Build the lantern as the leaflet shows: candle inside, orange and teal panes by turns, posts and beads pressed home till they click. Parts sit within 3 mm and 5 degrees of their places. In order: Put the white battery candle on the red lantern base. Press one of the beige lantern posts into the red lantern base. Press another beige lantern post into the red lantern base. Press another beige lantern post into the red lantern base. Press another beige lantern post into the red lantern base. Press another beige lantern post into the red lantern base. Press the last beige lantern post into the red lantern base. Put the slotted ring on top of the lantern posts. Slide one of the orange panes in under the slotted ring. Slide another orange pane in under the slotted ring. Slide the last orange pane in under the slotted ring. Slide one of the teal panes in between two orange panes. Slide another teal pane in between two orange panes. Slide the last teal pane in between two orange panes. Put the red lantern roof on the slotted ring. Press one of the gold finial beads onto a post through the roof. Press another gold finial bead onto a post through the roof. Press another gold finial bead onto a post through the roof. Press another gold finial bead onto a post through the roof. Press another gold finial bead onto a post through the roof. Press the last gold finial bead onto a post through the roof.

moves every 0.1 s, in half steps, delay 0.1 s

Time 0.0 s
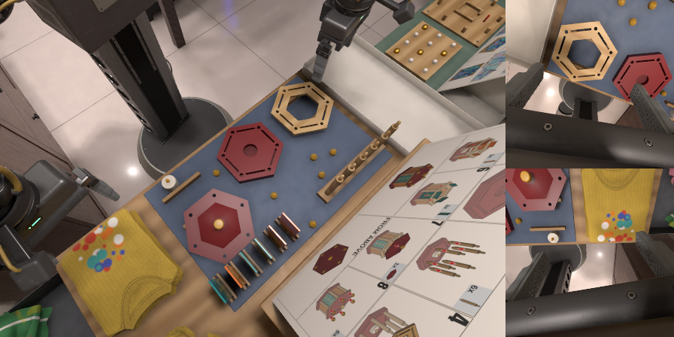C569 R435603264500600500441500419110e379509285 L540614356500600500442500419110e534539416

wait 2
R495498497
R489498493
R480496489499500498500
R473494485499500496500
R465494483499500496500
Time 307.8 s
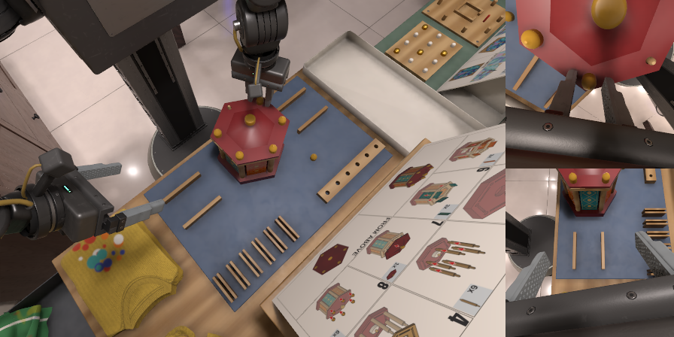C569 R450612284549574546579485440109e352562258 L501636346500600499405500532033e548540376

L501492502
L502482500
L500468500
L500458498500502500500
L510460494500510500500
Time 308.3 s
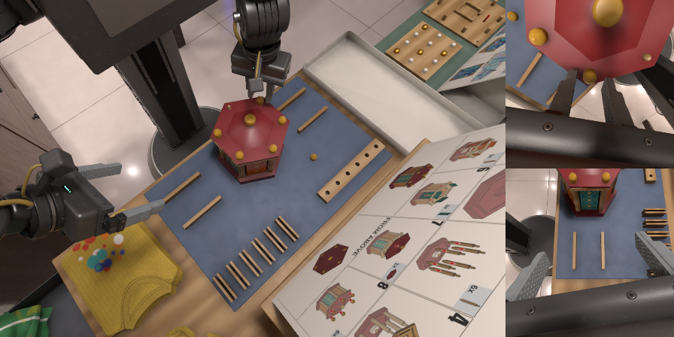C569 R450612284549574546579485440109e352562258 L502631346500600498405500533033e548537378

L521468489500518500504
L530482485500526500500
L537494482500534500500
L538498480500536500500
L538498480500536498500
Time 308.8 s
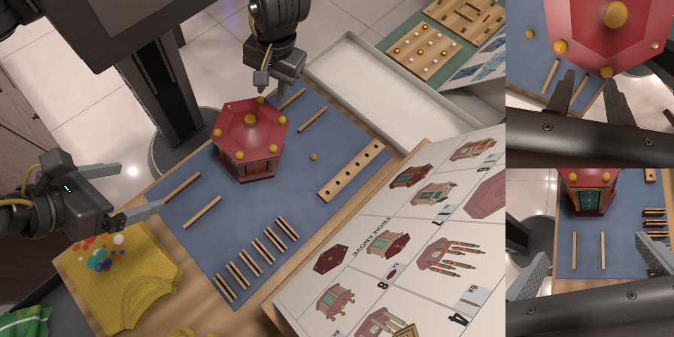C569 R450612284549574546579485440109e352562258 L510625342499600499417500556037e550534383

L536498480500536498500
L536498478500536500500e501494506
L538500478500536500500
L538500478500538498504
L538500480500538498500
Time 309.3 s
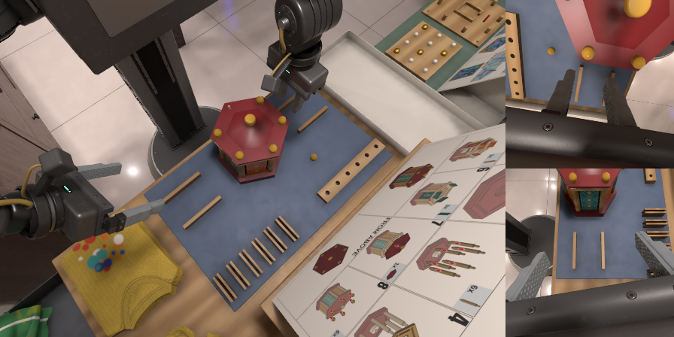C569 R450612284549574546579485440109e352562258 L519625336499600500437500578037e551533385

L540500481500536500500
L539500483500536500500
L538500480498536500500
L536498478498536500500
L536498478500536498500
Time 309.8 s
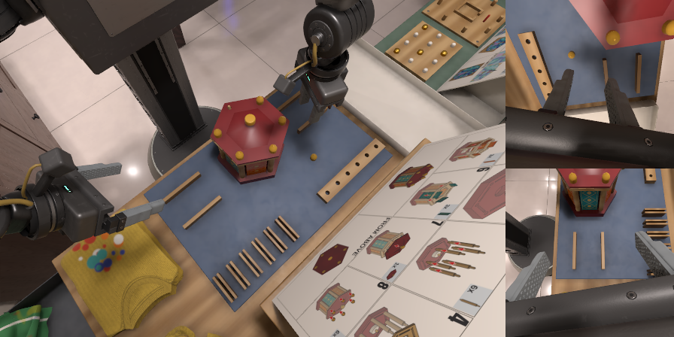C569 R450612284549574546579485440109e352562258 L530625330499600500471500596041e551533385

L538500480500536498500
L536502480500536498504
L530512485500532500500
L526524488500526500500
L516542492500516500497e501520486
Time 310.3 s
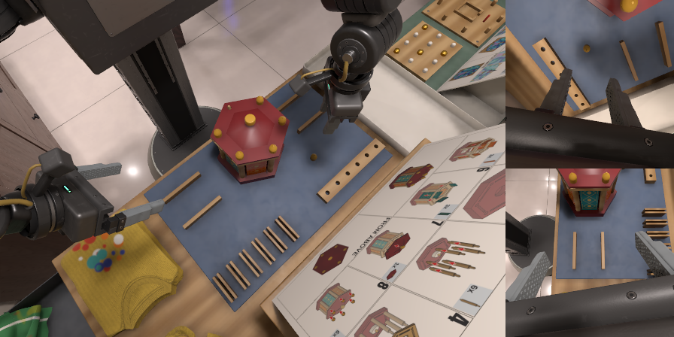C569 R450612284549574546579485440109e352562258 L539628326500600501501499600045e550535382

L510556494
L504564499
L503568503
L501570502
L498574501
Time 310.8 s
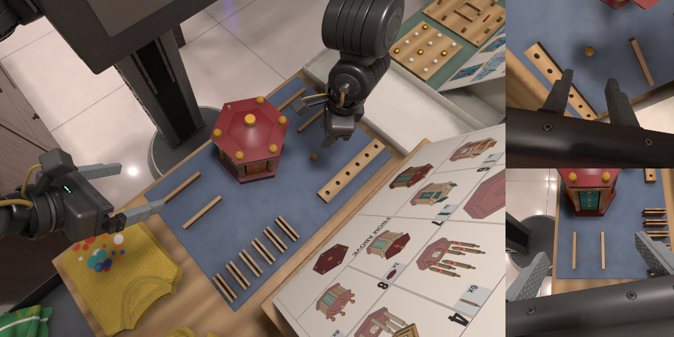C569 R450612284549574546579485440109e352562258 L540645325500600501504499600042e552546378

L498572500
L500570500e501544486
L502556500
L500540502
L498532501
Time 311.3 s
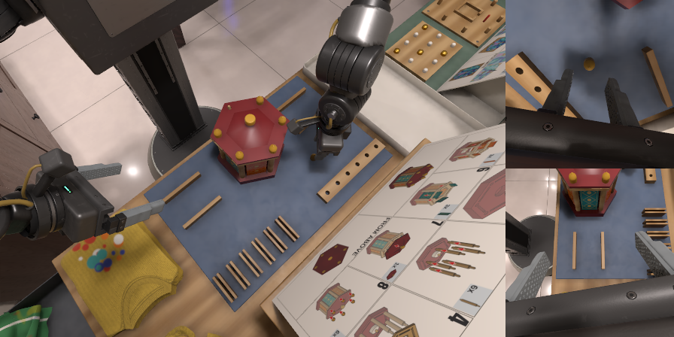C569 R450612284549574546579485440109e352562258 L540661325500600501504499600042e553557375

L498532500
L499530498
L500526500
L500522502
L500518500
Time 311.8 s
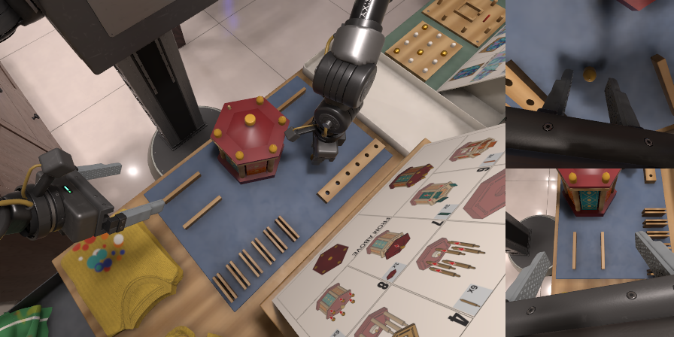C569 R450612284549574546579485440109e352562258 L540669325500600501504499600042e553563373

L500516500
L500514500
L500512500
L500512500
L500510500e505516503
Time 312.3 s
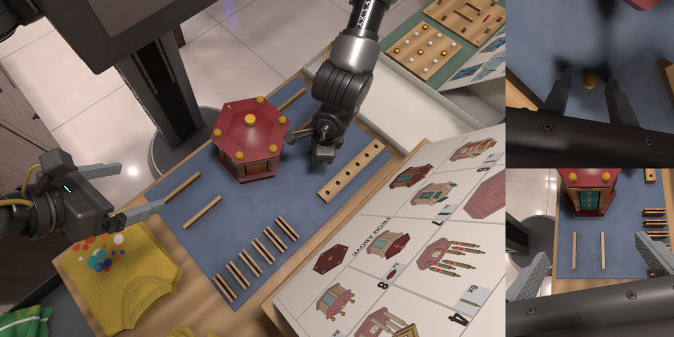C569 R450612284549574546579485440109e352562258 L540672325500600501504499600042e553566373

L500506500
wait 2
L500500500
hold
L500500500500500500460
L500500502500500500460
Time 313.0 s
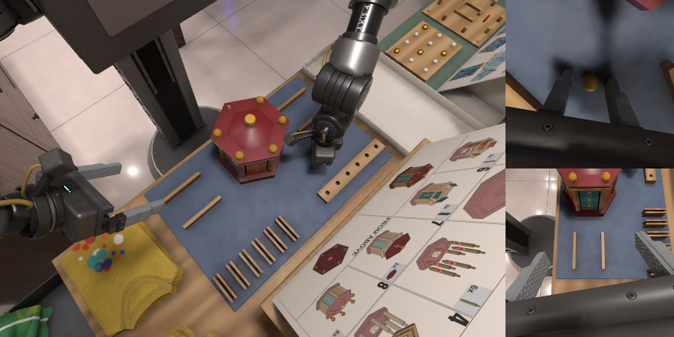C569 R450612284549574546579485440109e352562258 L540673325500600501504499600042e553568373

L500500502500500500460
L500500500500500500471
hold
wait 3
L500492500
L500484500
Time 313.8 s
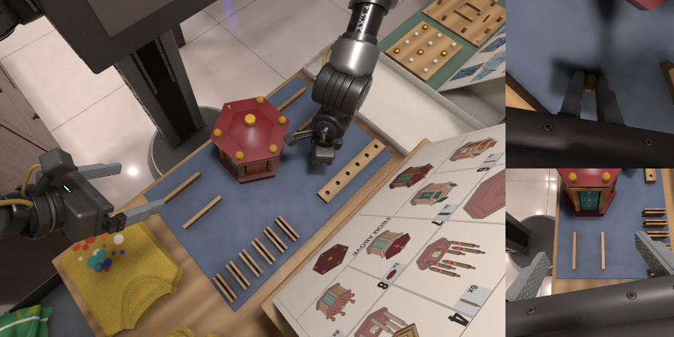C569 R450612284549574546579485440109e352562258 L540673325500600501504499600017e553567373

L500470500
L500458502
L500444502
L500432502
L500426500500500500500
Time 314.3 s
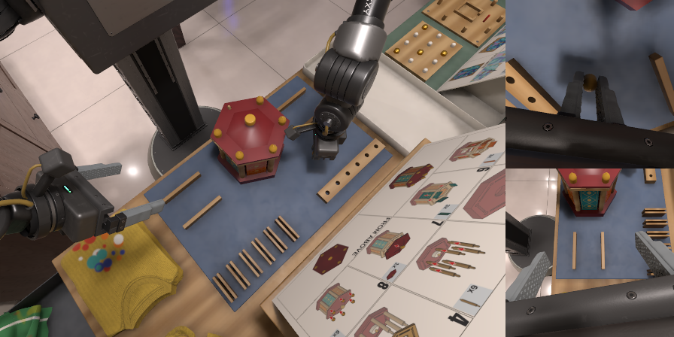C569 R450612284549574546579485440109e352562258 L540664325500600500504500600017e554561375

L502426499
L500426500
L500428502
L500428502
L500428502
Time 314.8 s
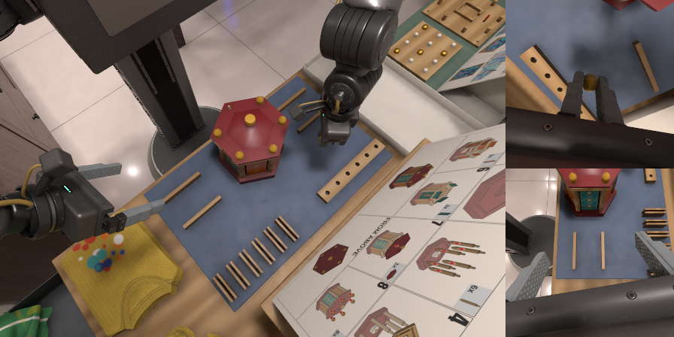C569 R450612284549574546579485440109e352562258 L540642325500600500504500600017e554545380

L498430501
L493434502
L480446506500504500500e486458509
L467464510500510500500
L449480514500516500500
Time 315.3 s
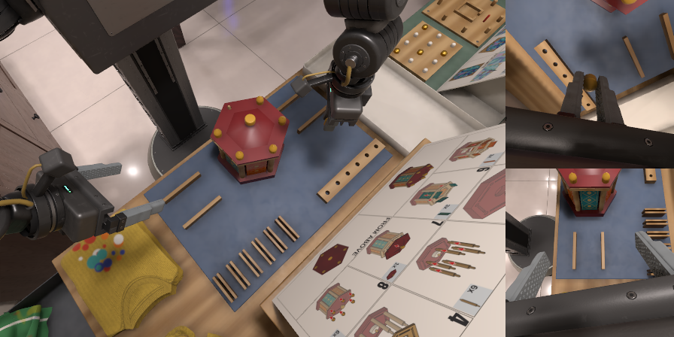C569 R450612284549574546579485440109e352562258 L538627326500600500505500600017e551536383

L436492518502520500500
L431498520502522500500
L431498522501520502500
L429498522500520502500
L429500520500520502500
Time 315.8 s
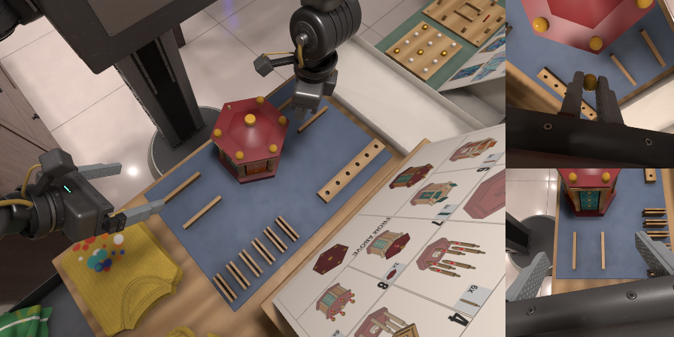C569 R450612284549574546579485440109e352562258 L520624331500600501524499597017e548532381

L429500522502522500500e476488482
L429500522502522500500
L431500520500520500500
L432498519500518502500
L438500518501518502500
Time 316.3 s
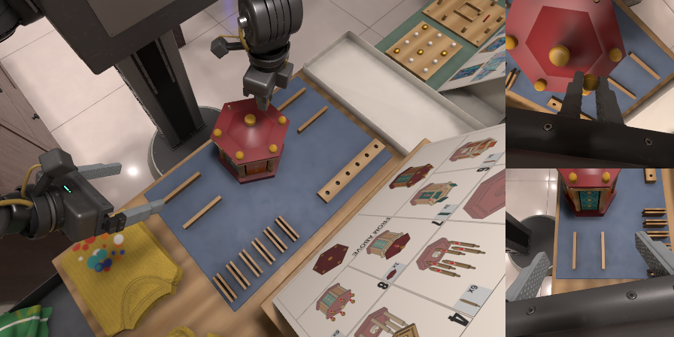C569 R450612284549574546579485440109e352562258 L501624337500600501542499591017e541530375

L442502517502518500500
L445502514500516500500
L450504513500514502500e470494478
L462510511500512502500
L473516510500508500500
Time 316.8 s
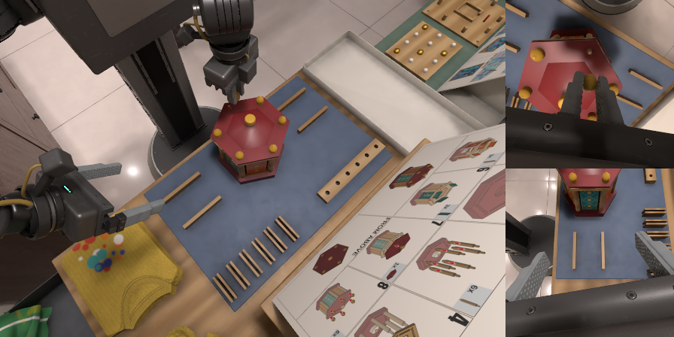C569 R450612284549574546579485440109e352562258 L486625340500600501555499584017e533529369

L486522507
L493526504
L498526501
L500524500
L500518500
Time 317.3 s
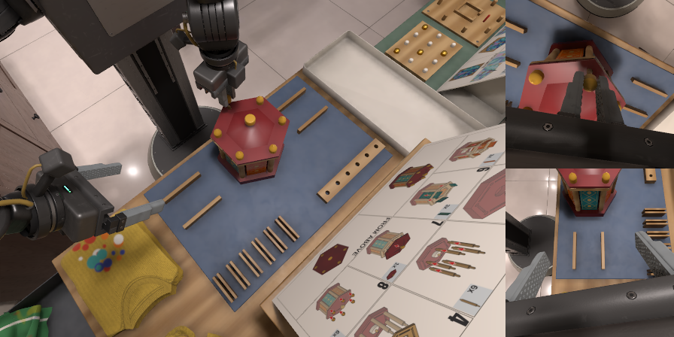C569 R450612284549574546579485440109e352562258 L483630342500600501557499582017e532532366

L500514502
L500510500
L500508500
hold
hold
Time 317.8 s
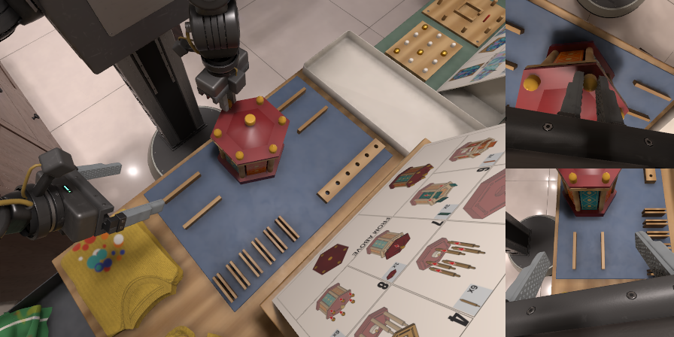C569 R450612284549574546579485440109e352562258 L483634342500600501557499582017e532536364

hold
L502500500
hold
L502504500
L502506500
L500506500
L500506502
L500506502
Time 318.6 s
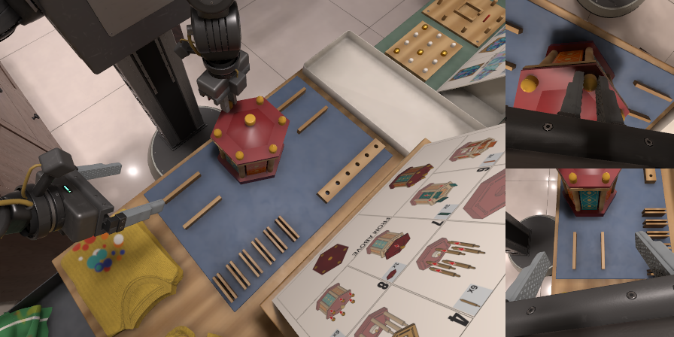C569 R450612284549574546579485440109e352562258 L483635342500600501557499582017e533537364

L501506502
hold
L500502500
hold
hold
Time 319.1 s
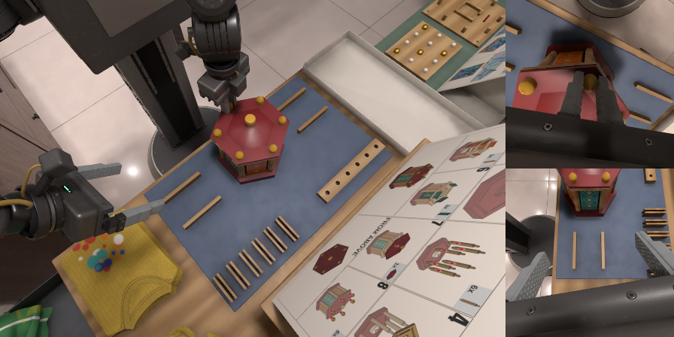C569 R450612284549574546579485440109e352562258 L483636342500600501557499582017e533537363

L502502500
L502504500
L502506500
L502508500
L504508501
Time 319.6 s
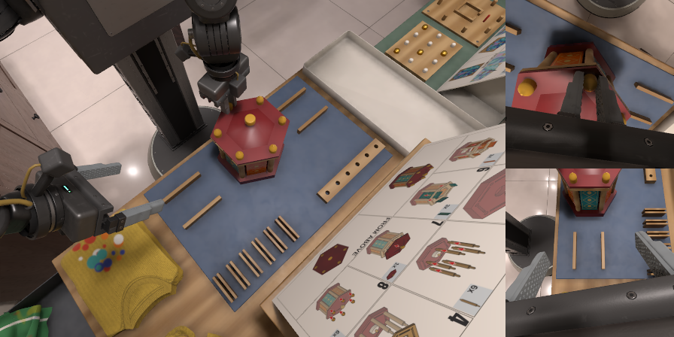C569 R450612284549574546579485440109e352562258 L483637342500600501557499582017e533538363

L504510501
L504512501
L504514501
L504516501
L504518501
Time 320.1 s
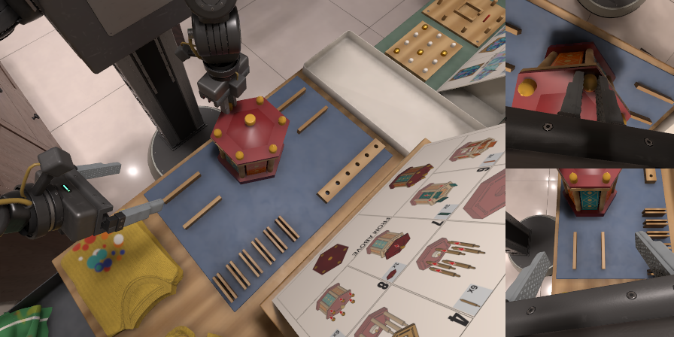C569 R449611284549574546579485440109e352562258 L483637342500600500557500582017e533538363

L504518501502502500500
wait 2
L504514501
L502510500
L502504500
L502500500
